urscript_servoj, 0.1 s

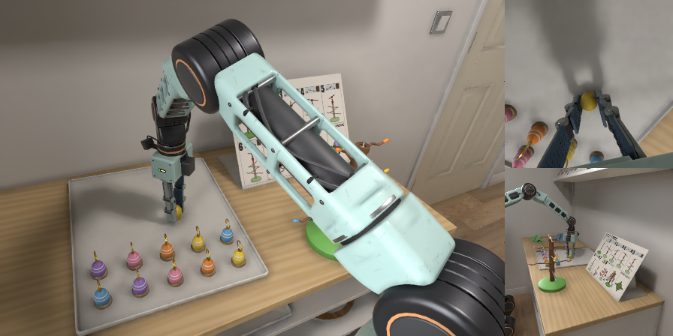R joints -21 62 -21 71 24 51 -50, 635 101 795, -1 0 -100, 71 -71 -1, 28. Torso joints 355. Base. Camera -60 279 1424, 72 -41 -57, -45 -89 7
servoj([-0.3728, 1.0821, -0.3679, 1.2420, 0.4248, 0.8979, -0.8688])
rq_move(204)
set_torso([0.355])
set_base([0.000, 0.000, 0.0000])

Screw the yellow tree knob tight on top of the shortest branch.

servoj([-0.3752, 1.0529, -0.3720, 1.2549, 0.4168, 0.9129, -0.8675])
rq_move(223)
